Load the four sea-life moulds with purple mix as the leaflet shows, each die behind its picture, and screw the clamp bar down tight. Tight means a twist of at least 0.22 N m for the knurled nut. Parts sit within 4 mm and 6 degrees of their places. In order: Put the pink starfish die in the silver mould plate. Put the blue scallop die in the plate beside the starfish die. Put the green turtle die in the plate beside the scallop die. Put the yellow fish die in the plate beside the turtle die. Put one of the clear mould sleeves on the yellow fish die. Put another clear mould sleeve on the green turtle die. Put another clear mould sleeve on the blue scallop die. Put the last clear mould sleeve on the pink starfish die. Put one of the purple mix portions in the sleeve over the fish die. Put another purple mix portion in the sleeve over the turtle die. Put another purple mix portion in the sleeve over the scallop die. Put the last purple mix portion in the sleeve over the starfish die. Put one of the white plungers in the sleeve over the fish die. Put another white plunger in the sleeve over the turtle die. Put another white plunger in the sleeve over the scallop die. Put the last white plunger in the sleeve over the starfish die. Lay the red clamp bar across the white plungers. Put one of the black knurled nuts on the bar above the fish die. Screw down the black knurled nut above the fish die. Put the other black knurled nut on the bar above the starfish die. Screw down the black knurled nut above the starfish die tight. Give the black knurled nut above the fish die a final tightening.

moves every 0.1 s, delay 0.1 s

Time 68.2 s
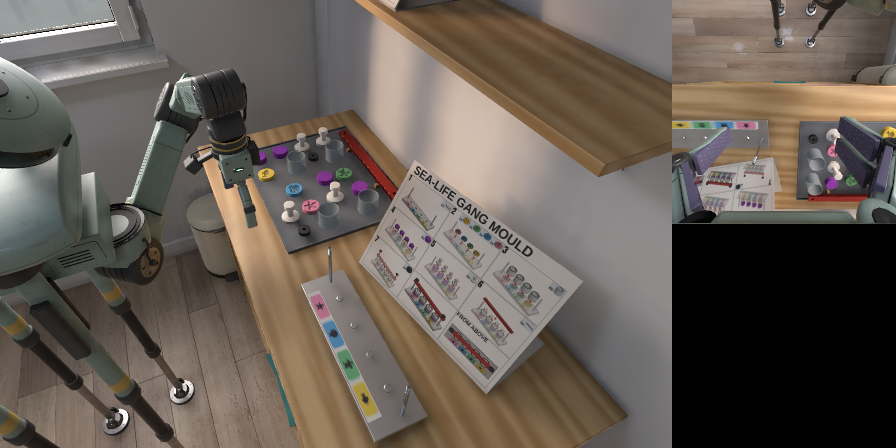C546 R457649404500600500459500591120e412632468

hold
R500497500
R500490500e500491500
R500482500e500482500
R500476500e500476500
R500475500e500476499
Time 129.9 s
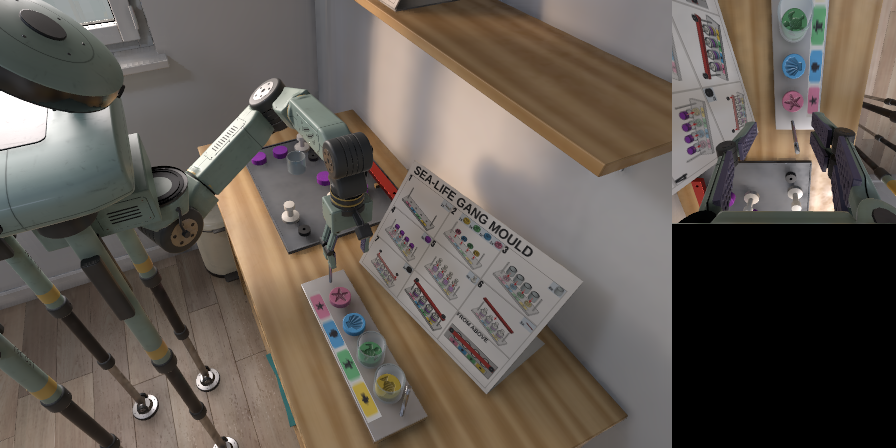C546 R509671396501600500408501461069e466632473

R483505556
R483506557e454513533
R483507556e447502527
R483507556e444499523
R483508555e448505519
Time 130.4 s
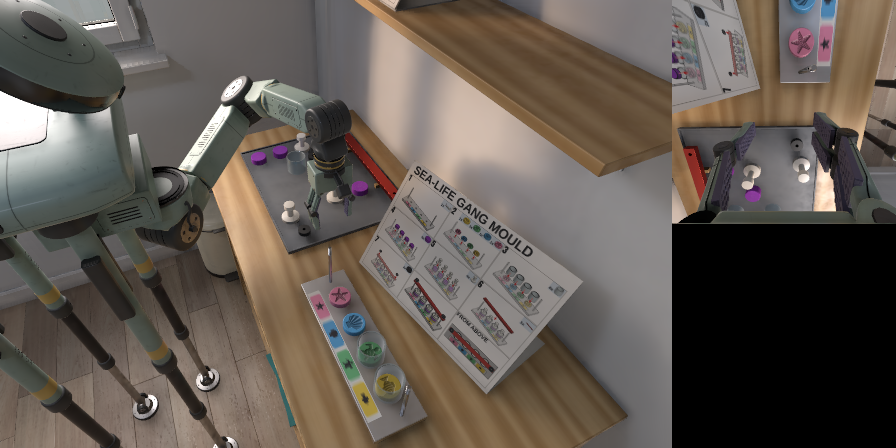C546 R500673425501600500408501461072e443638491

R483508555500500501504e447503514
R483508555e448502510
R483507556e446497505
R483508556501500500497e452502503
R483508556e459507502
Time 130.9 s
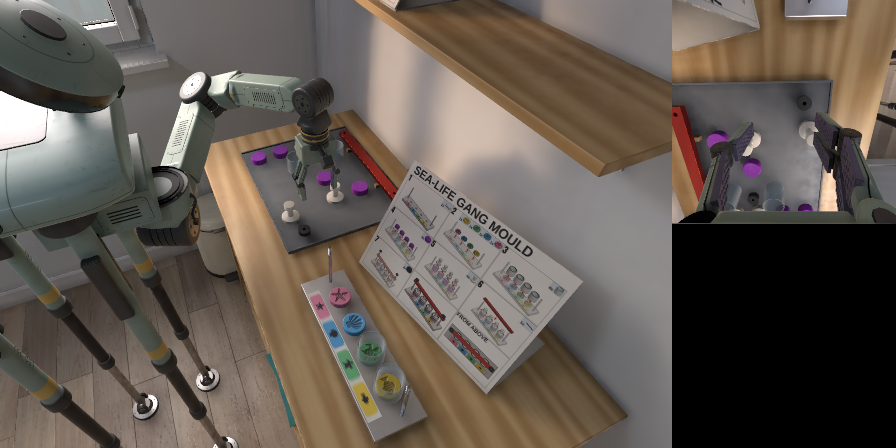C546 R491677454500600499408500461076e415640498

R483507555e460503499
R483507555e464501497
R484507555e470504497
R484508555e473498494
R484509555e476498494
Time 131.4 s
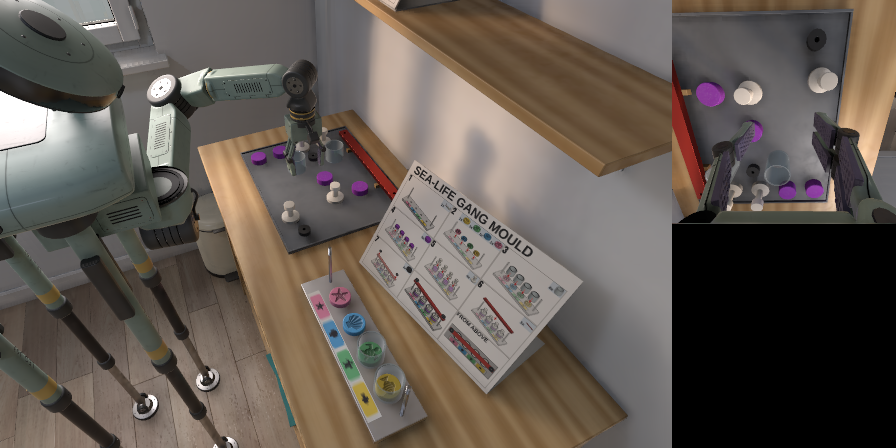C546 R482681483500600500408500461073e396642497

R484511553e483506498
R485518551e486514501
R487524545
R490524533
R494520522
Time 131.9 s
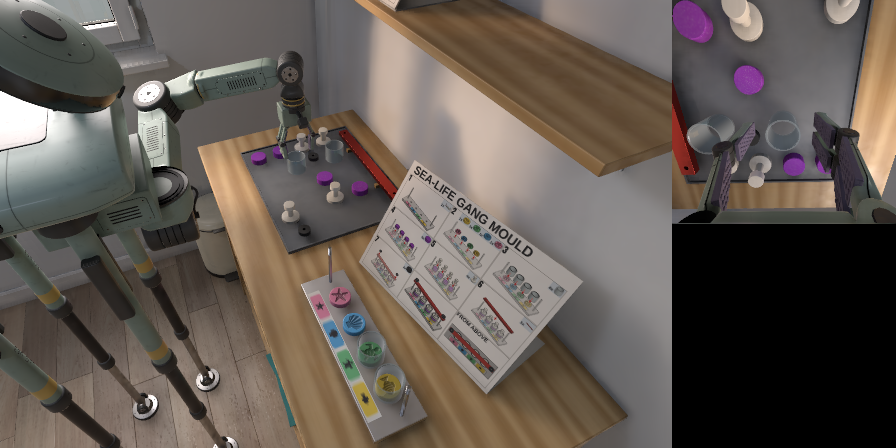C546 R474689510500600499408500461073e386646496

R497513511
R500506504
R500502501
hold
R500500500
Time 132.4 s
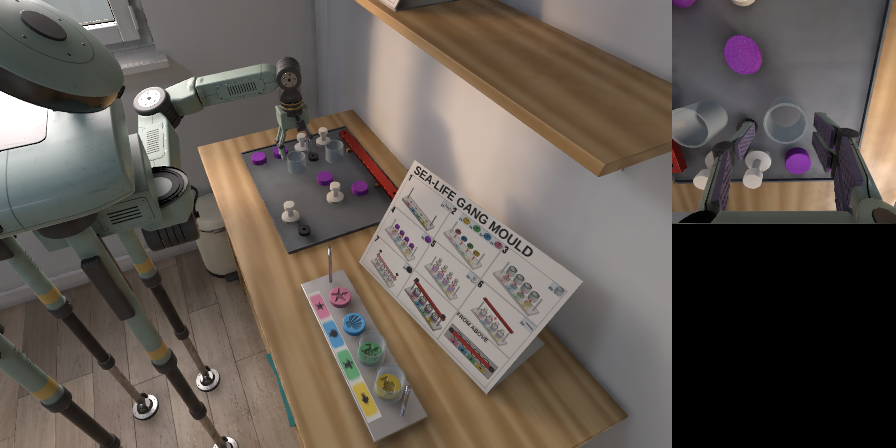C546 R472695516500600500408500461073e385650497

hold
R500501499
R500506498
R499512498
R499516499
R500515499500500500480
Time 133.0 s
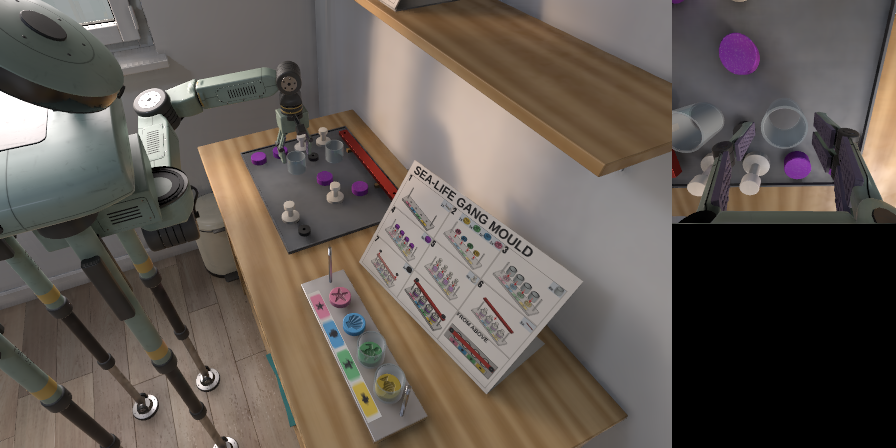C546 R472699515500600500408500461073e385651497

R500509500
R501503500
hold
R500500500
hold
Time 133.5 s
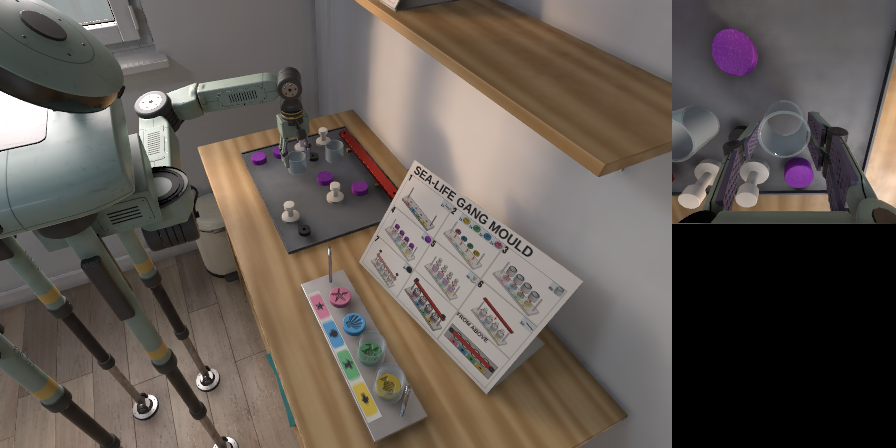C546 R472702515500600500408500461058e384653497

hold
R500500500500500500494
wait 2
R502491498
R504481493
R510471483
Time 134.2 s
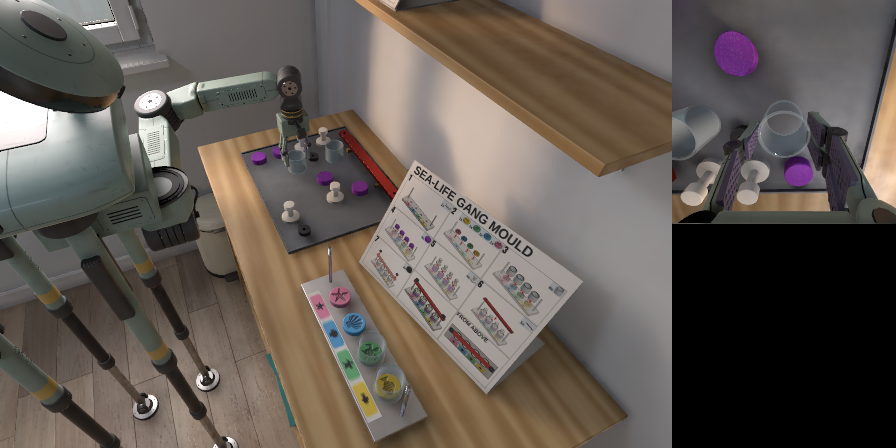C546 R472700515500600500408500461058e384652497

R516467473
R522470463
R525478456
R526485453
R526487452
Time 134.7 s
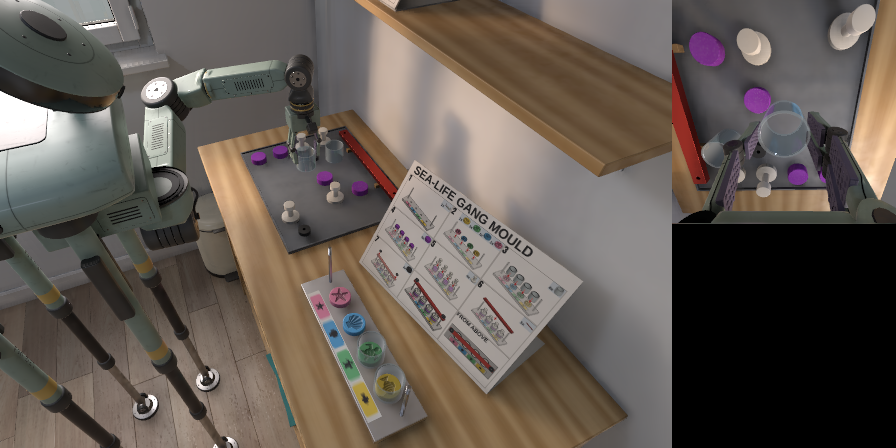C546 R482686497500600501408500461058e392643497

R526487451
R525488453
R525488452
R525487450
R524488451
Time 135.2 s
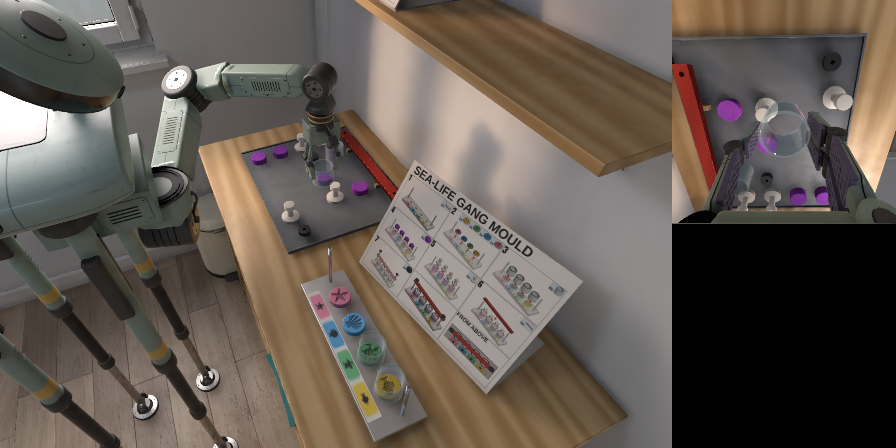C546 R496679472499600501408500461058e409635496

R524488450e538492494
R523488450e542498494
R521488451
R521487449
R520488449e543499486
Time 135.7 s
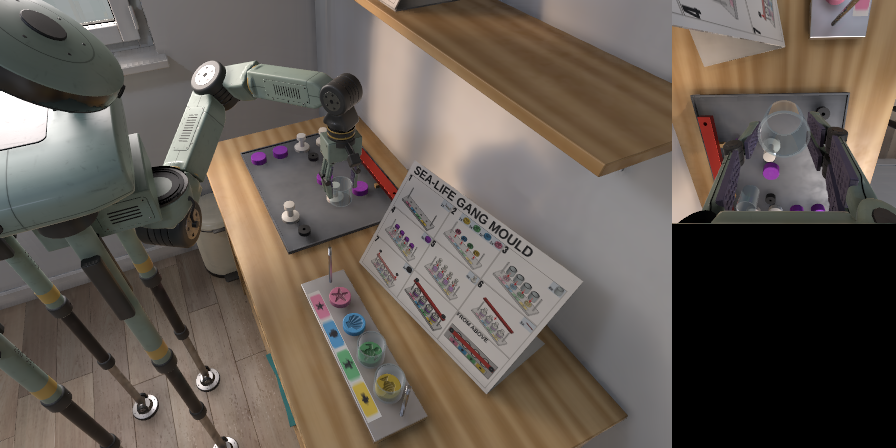C546 R507673446499600501408500461058e430630492

R519489448499500499500e545502484
R517492449
R515496446e541497477
R514502446e543506477
R512509447e539506476
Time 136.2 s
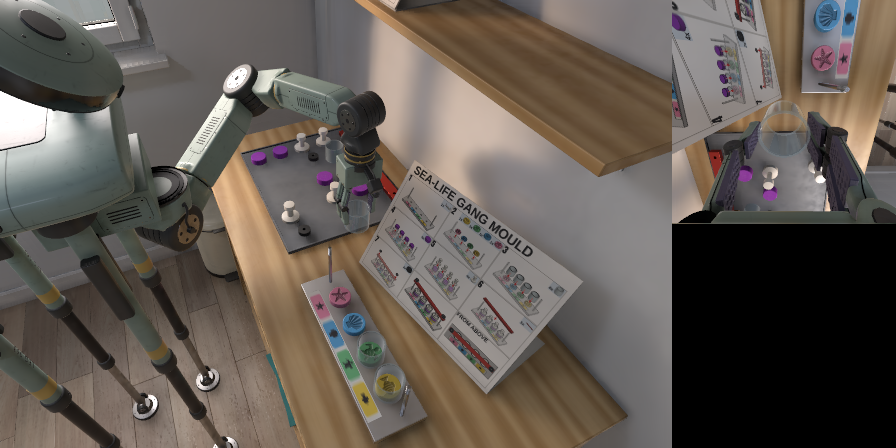C546 R516669418500600500408500461058e452628481

R509514447
R505517447e535507473
R502518448e535515475
R497521449e531513474
R492523450
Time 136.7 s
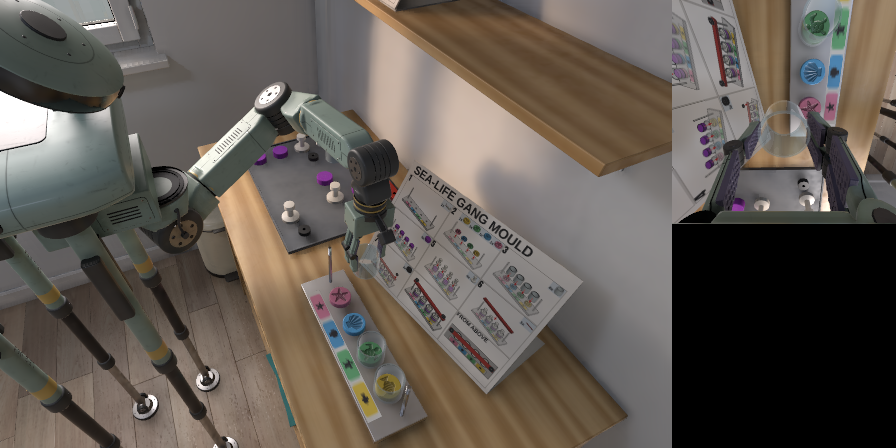C546 R520677391500600500408500461058e472632467

R488527456
R487530464
R489530477
R492525487
R496516495
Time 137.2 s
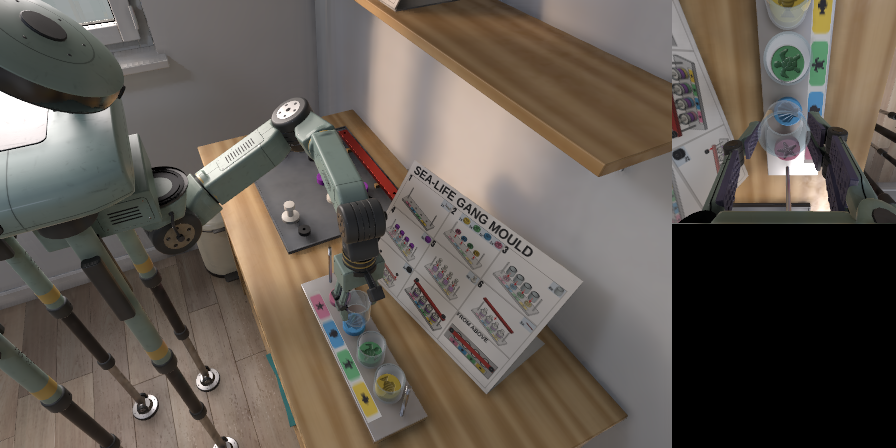C546 R514691372500600500408501461058e482635456

R498507498
hold
hold
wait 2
R501502500
R501504500
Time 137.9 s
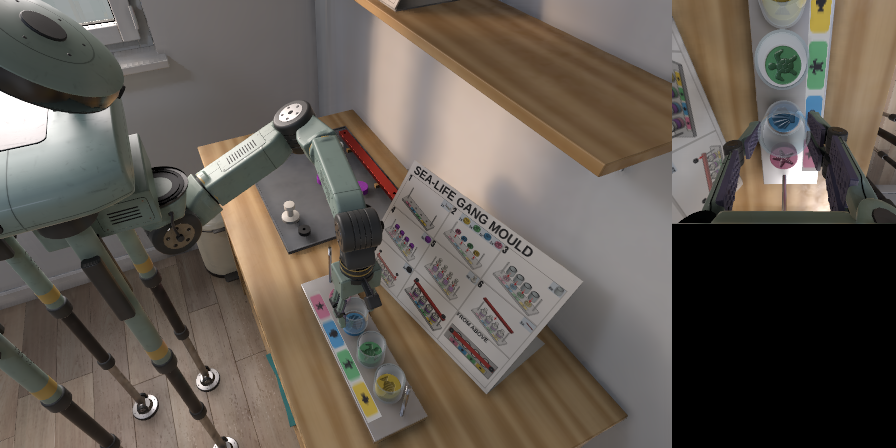C546 R514694371500600500408500461058e483637456

R500505500
R500505500
R500505501
R500506500
R500506500
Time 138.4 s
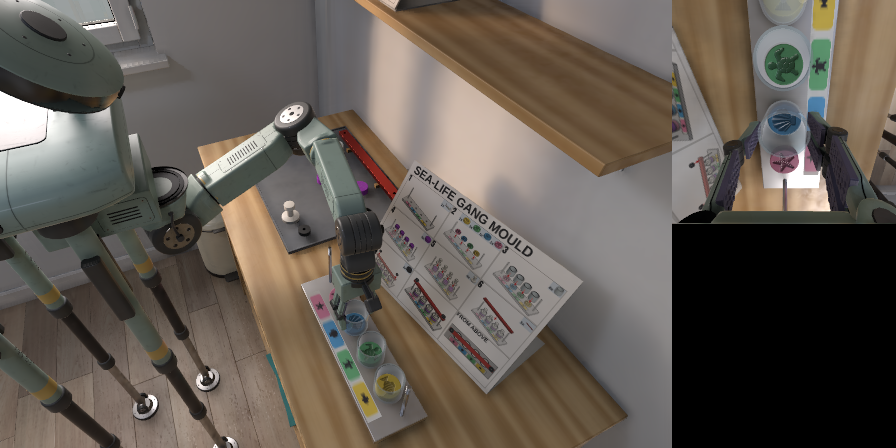C546 R514697371500600500408500461058e483638456

R500504500
R499503500
R499501500500500500514
R500500500500500500510
hold
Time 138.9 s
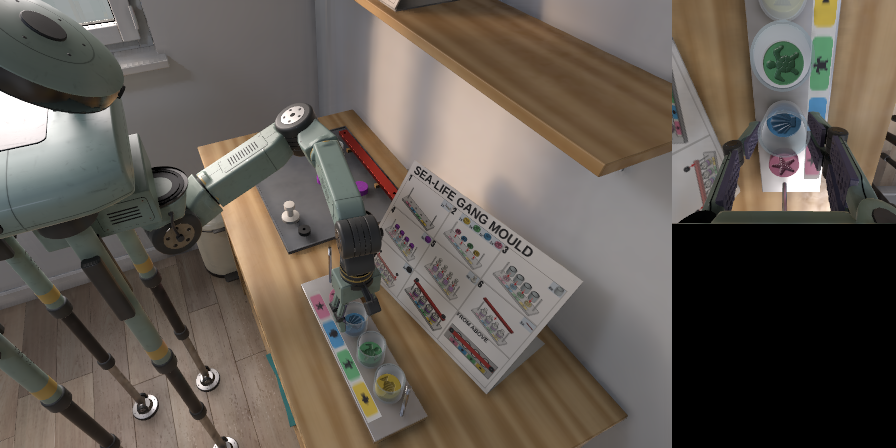C546 R514698371500600500408500461061e483639456

hold
hold
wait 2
R500490500
R500478501
R500464502
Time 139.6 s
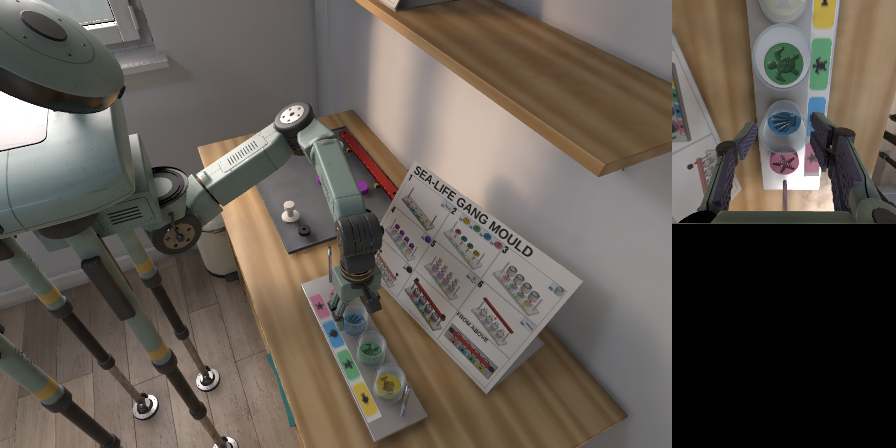C546 R514696371500600500408500461068e483638456

R500455506
R499451516
R498457528
R497471541
R497483550
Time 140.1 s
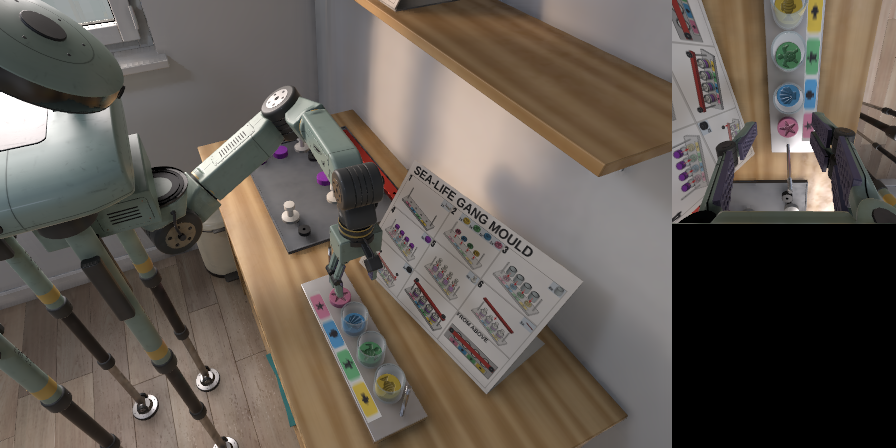C546 R513674380501600499408500461068e477630459

R496492554
R496497556
R496501557
R496504556501500501504
R496506556
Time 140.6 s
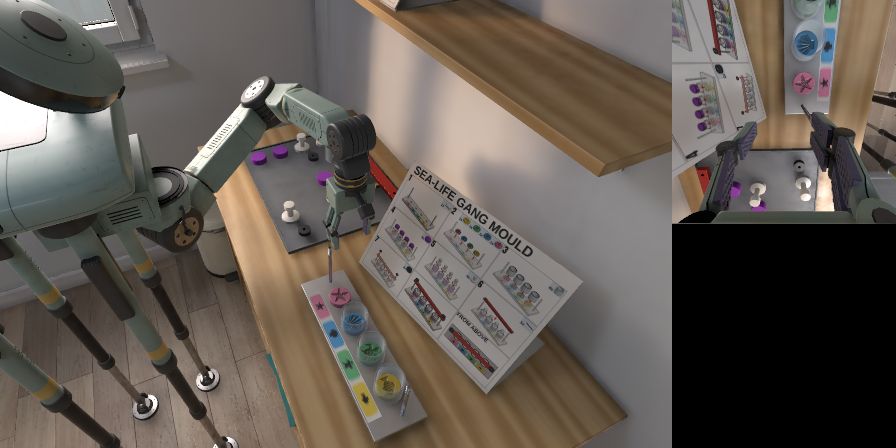C546 R511671408501600499408500461068e462633477

R496506556
R496507555e461504523
R496507555e461501519
R496506556
R496506556e466507515
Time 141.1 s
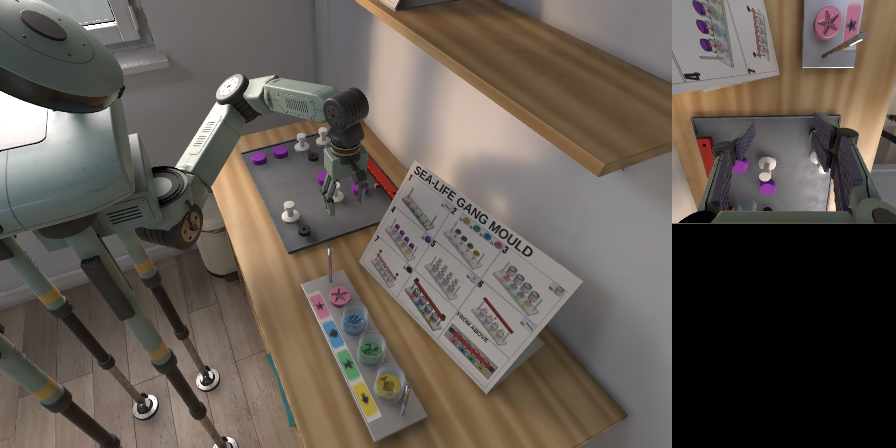C546 R509674437500600500408500461072e443638491

R496507556e465503512
R496506555e465494507
R496506554e470496505
R496506554e477502505
R496506555
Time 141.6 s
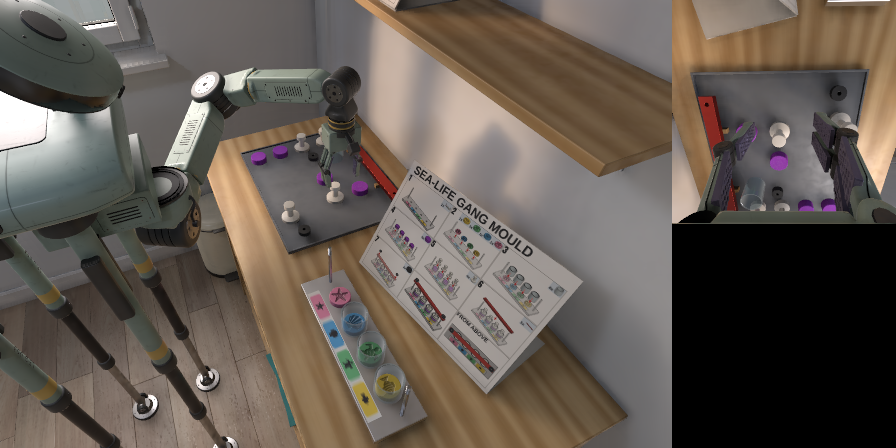C546 R507677466500600500408500461072e426639496

R496506556
R497506555e483497501
R497507556e486494499
R496506554e491501501
R496507555e495506502
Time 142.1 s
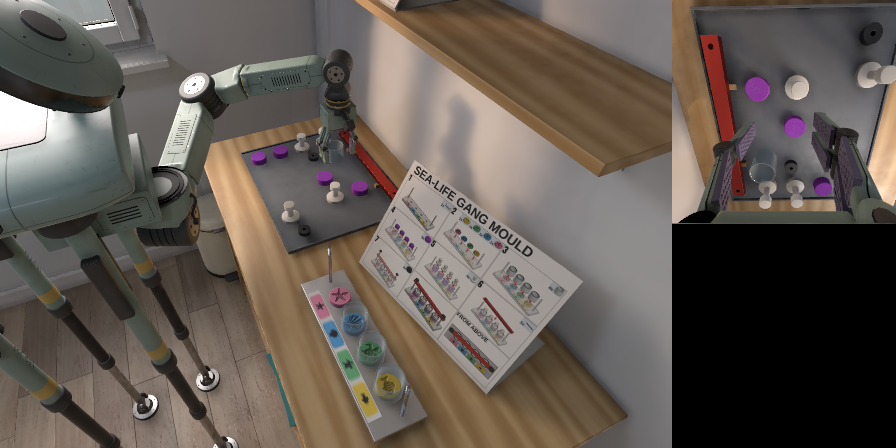C546 R505681495500600499408499461072e417641498

R496509555
R497512553
R497518549
R498524543
R498525531
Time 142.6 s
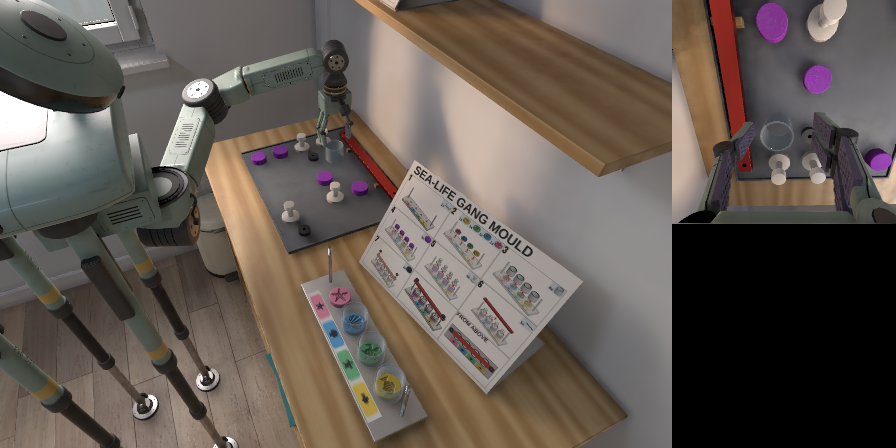C546 R502687522500600499408499461072e417645499

R500521520
R501513510
R501506504
hold
hold
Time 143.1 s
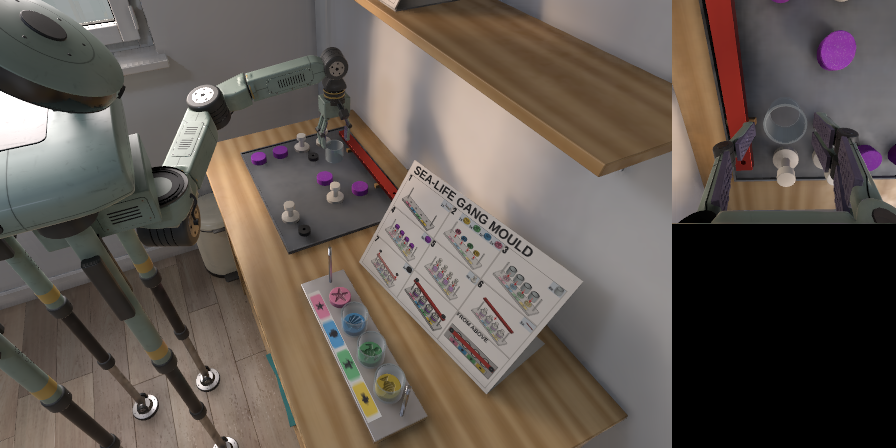C546 R502695530500600500408500461072e419650500

hold
R500507499
R499513499
R499517500
R499516500500500500481
R500510500
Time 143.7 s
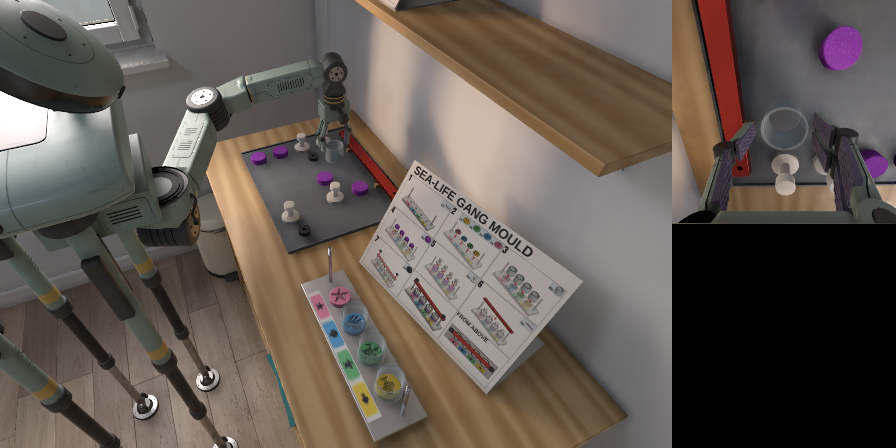C546 R502699530500600500408500461072e417652501

R501503500
hold
hold
hold
hold
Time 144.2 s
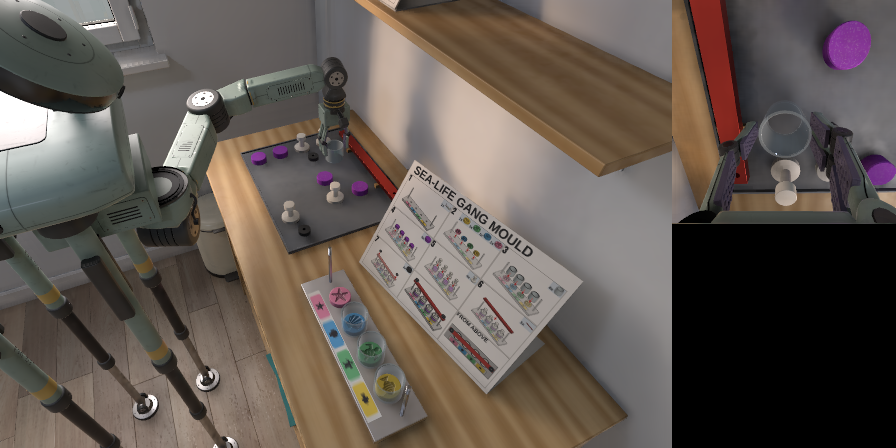C546 R502702530500600500408500461061e417653501

hold
hold
R501491497500500500494
R503480492
R506469480
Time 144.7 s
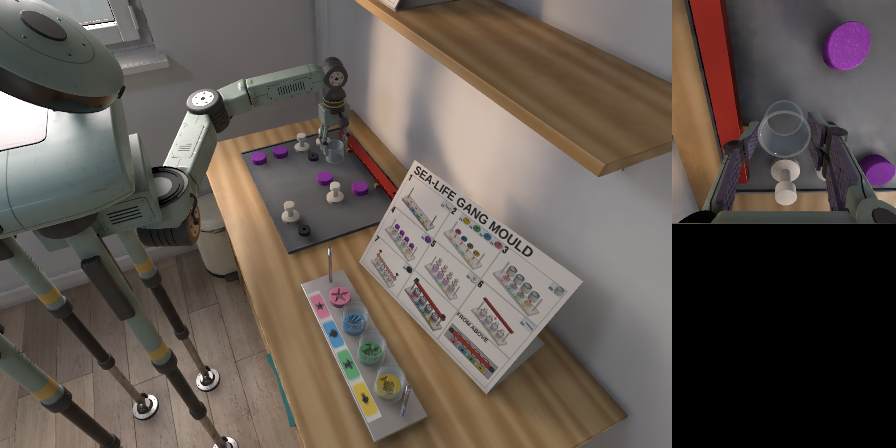C546 R502701530500600500408500461058e417653501

R509464468
R512467457
R513473451
R513478449
R513479449
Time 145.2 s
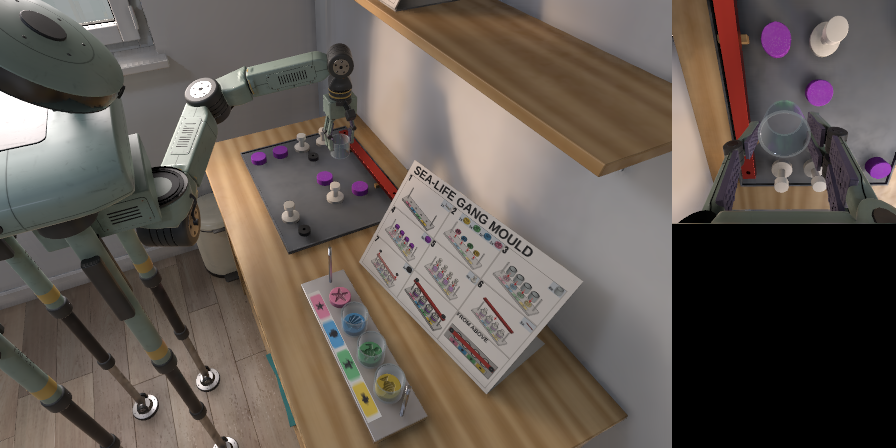C546 R507685512500600501408500461058e420644499

R513479447
R512479447
R513479446
R512479446
R511480447
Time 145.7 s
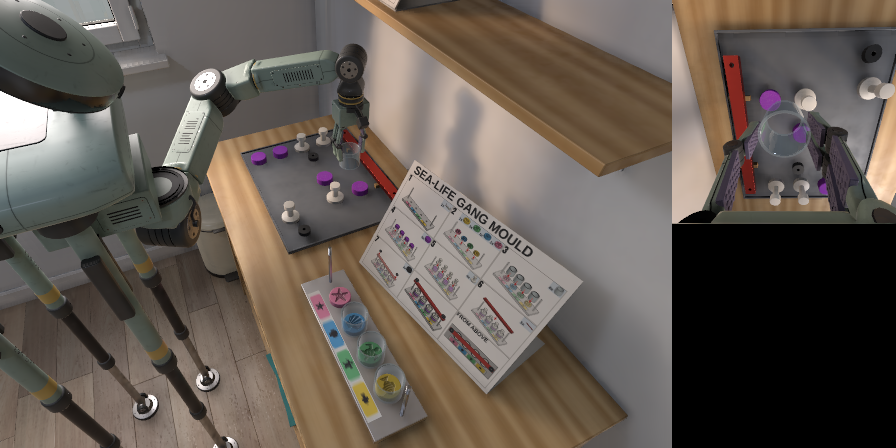C546 R514674485500600501408500461058e427636495

R511479446
R510479448
R509479447
R508479446
R507480447
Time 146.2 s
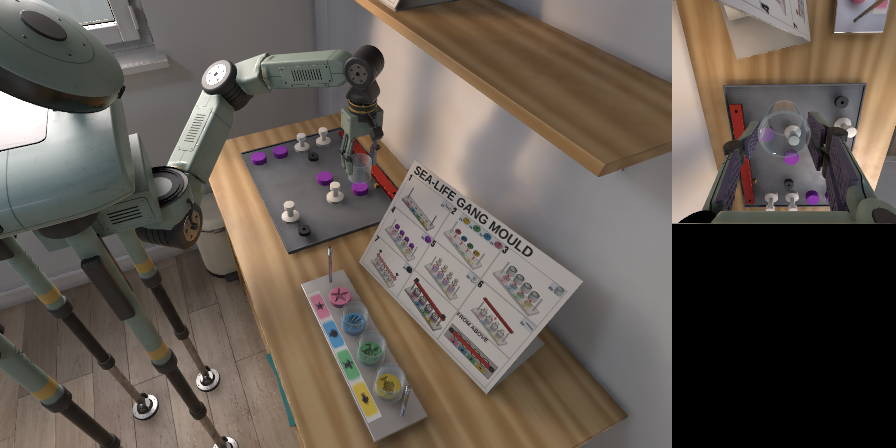C546 R519663456500600501408500461058e438627487

R506481445e530495483
R505485446e530499483
R504495445
R501505445e527502484
R498518448e528513490
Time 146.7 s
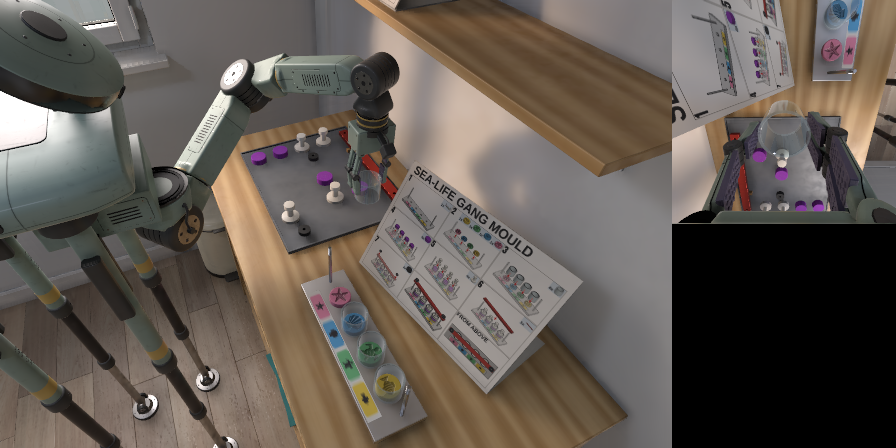C546 R522655428500600501408500461058e453623477

R496530451e525515491
R493536456
R489537458
R484537461e518516495
R479538465e520525498
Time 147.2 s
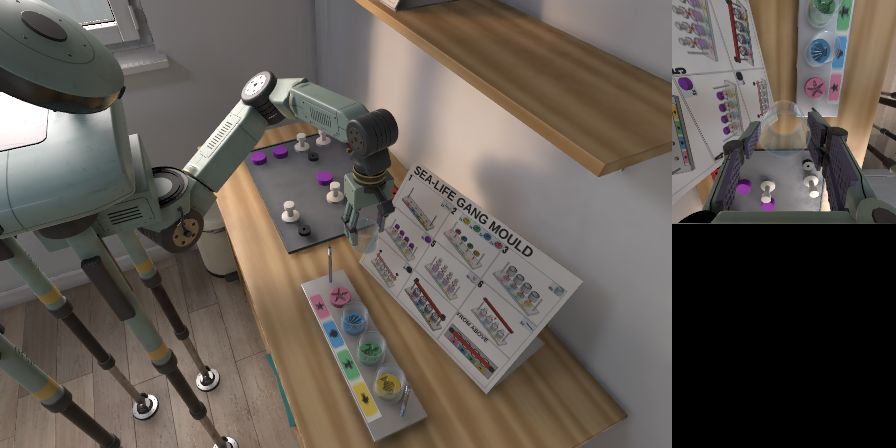C546 R519669402500600501408500461058e465628471

R476540472
R474541480499500500500
R479535489
R486527496
R493516499
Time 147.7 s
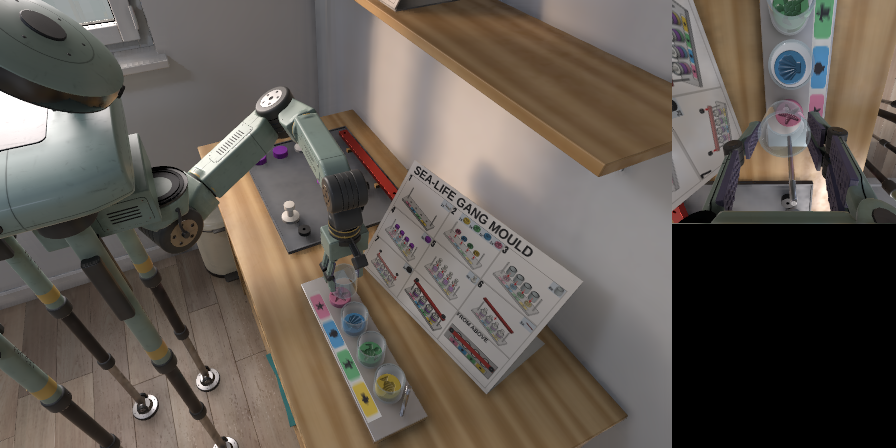C546 R508690389501600500408501461058e471637471

R498507500
hold
hold
hold
R500500500
R500502500
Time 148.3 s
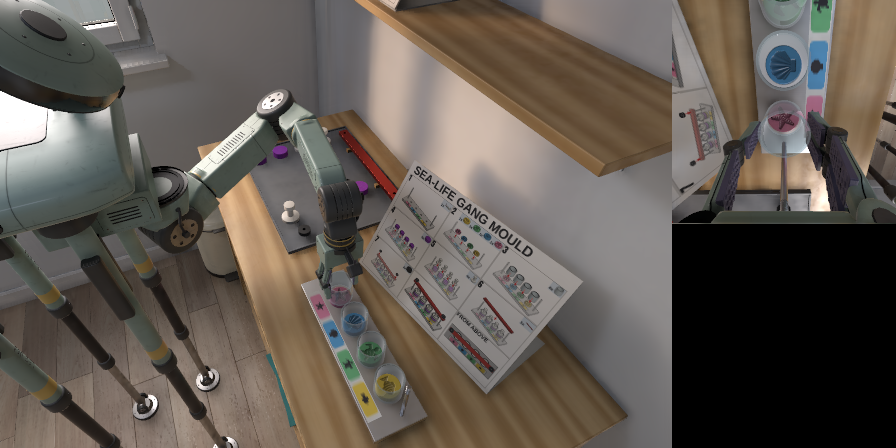C546 R506694389500600500408500461058e471639472

R500504500
R500505500
R500505500
R500505500
R500505500
